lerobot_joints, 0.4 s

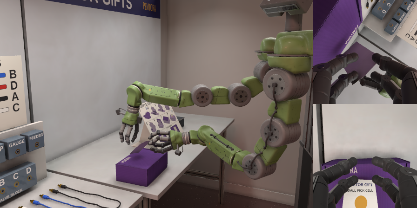R joints -10 52 24 24 141 108 -103, 737 -103 166, 20 -4 -98, -21 -98 0, 23, tips 18 -20 147, 18 20 147, -18 20 146, -18 -20 146. L joints -45 2 13 88 97 64 78, 605 -62 170, 98 7 -19, 13 52 84, 22, tips 18 19 146, 18 -19 146, -18 -19 147, -18 19 146. Torso joints 715. Base. Camera 304 1286 635, 20 -96 -20, -98 -20 0
{"right_j1.pos": -9.9, "right_j2.pos": 52.4, "right_j3.pos": 24.2, "right_j4.pos": 23.8, "right_j5.pos": 141.0, "right_j6.pos": 108.0, "right_j7.pos": -102.9, "right_grip.pos": 19, "right_thumb_x.pos": 18.3, "right_thumb_y.pos": -19.8, "right_thumb_z.pos": 146.6, "right_index_x.pos": 18.4, "right_index_y.pos": 19.7, "right_index_z.pos": 146.9, "right_middle_x.pos": -18.4, "right_middle_y.pos": 20.3, "right_middle_z.pos": 146.3, "right_ring_x.pos": -18.4, "right_ring_y.pos": -20.4, "right_ring_z.pos": 146.5, "left_j1.pos": -45.1, "left_j2.pos": 2.5, "left_j3.pos": 12.9, "left_j4.pos": 88.4, "left_j5.pos": 96.9, "left_j6.pos": 64.2, "left_j7.pos": 77.7, "left_grip.pos": 17, "left_thumb_x.pos": 18.5, "left_thumb_y.pos": 19.1, "left_thumb_z.pos": 146.2, "left_index_x.pos": 18.4, "left_index_y.pos": -18.9, "left_index_z.pos": 146.2, "left_middle_x.pos": -18.4, "left_middle_y.pos": -19.3, "left_middle_z.pos": 146.8, "left_ring_x.pos": -18.4, "left_ring_y.pos": 18.6, "left_ring_z.pos": 146.1, "t1.pos": 715.3, "forward.pos": 0.0, "left.pos": 0.0, "turn_left.pos": 0.0}

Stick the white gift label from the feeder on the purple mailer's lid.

{"right_j1.pos": -9.9, "right_j2.pos": 52.3, "right_j3.pos": 24.2, "right_j4.pos": 23.8, "right_j5.pos": 141.0, "right_j6.pos": 108.0, "right_j7.pos": -102.9, "right_grip.pos": 19, "right_thumb_x.pos": 18.3, "right_thumb_y.pos": -20.1, "right_thumb_z.pos": 146.6, "right_index_x.pos": 18.4, "right_index_y.pos": 19.7, "right_index_z.pos": 147.1, "right_middle_x.pos": -18.4, "right_middle_y.pos": 20.4, "right_middle_z.pos": 146.6, "right_ring_x.pos": -18.4, "right_ring_y.pos": -20.8, "right_ring_z.pos": 146.8, "left_j1.pos": -48.2, "left_j2.pos": 8.8, "left_j3.pos": 11.4, "left_j4.pos": 82.9, "left_j5.pos": 92.9, "left_j6.pos": 75.5, "left_j7.pos": 89.2, "left_grip.pos": 17, "left_thumb_x.pos": 18.5, "left_thumb_y.pos": 18.3, "left_thumb_z.pos": 146.2, "left_index_x.pos": 18.4, "left_index_y.pos": -18.7, "left_index_z.pos": 146.1, "left_middle_x.pos": -18.4, "left_middle_y.pos": -19.2, "left_middle_z.pos": 146.9, "left_ring_x.pos": -18.4, "left_ring_y.pos": 18.7, "left_ring_z.pos": 146.1, "t1.pos": 715.3, "forward.pos": 0.0, "left.pos": 0.1, "turn_left.pos": 0.0}
